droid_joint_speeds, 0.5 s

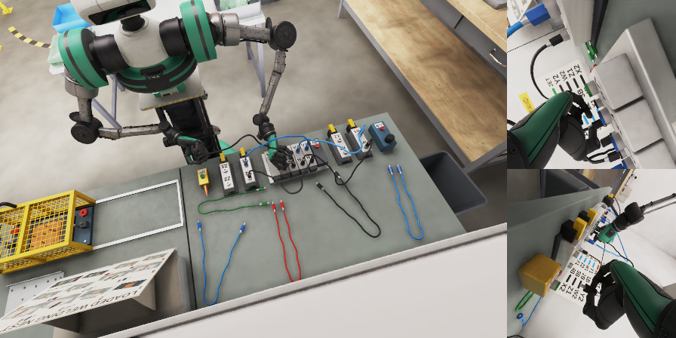R joints 19 36 -81 120 -61 -43 3, 354 55 127, 99 1 -16, 0 100 0, 1, tips 18 34 106, 19 57 107, 7 45 63, -10 43 56, -22 42 51. L joints 8 79 -56 113 -47 -53 46, 437 426 86, 60 74 -30, -77 64 3, 8, tips 16 -30 107, 18 -62 108, 7 -45 63, -11 -43 56, -22 -42 51. Torso joints 354. Base. Camera 888 234 992, -46 3 -89, 25 96 -9

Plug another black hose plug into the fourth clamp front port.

[0.00, 0.00, 0.00, 0.00, 0.00, 0.00, 0.00, 1.00, 0.000, 0.000, 0.000, 0.000, 0.000, 0.000, 0.000, 0.000, 0.000, 0.000, 0.000, 0.000, 0.000, 0.000, 0.000, -0.02, 0.11, 0.01, 0.18, 0.08, -0.08, -0.06, 0.88, 0.002, 0.000, 0.000, 0.000, 0.002, 0.000, -0.002, 0.001, 0.017, 0.002, 0.006, 0.014, 0.002, 0.004, 0.013, 0.000, 0.000, 0.000, 0.000]
